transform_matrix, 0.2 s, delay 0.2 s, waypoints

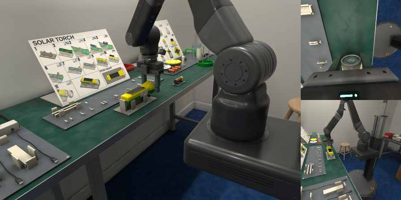R 453 -153 38, 0 0 -100, -100 6 0, 57. Base. Camera -31 561 370, 52 -75 -41, -84 -55 -5
matrix: -0.057 -0.998 0.000 0.453 -0.998 0.057 0.001 -0.153 -0.001 0.000 -1.000 0.038; gripper: 0.057
base: 0.000 0.000 0.000

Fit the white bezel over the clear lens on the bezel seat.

matrix: -0.066 -0.998 0.001 0.453 -0.998 0.066 0.004 -0.154 -0.004 -0.001 -1.000 0.038; gripper: 0.080
base: 0.000 0.000 -0.001
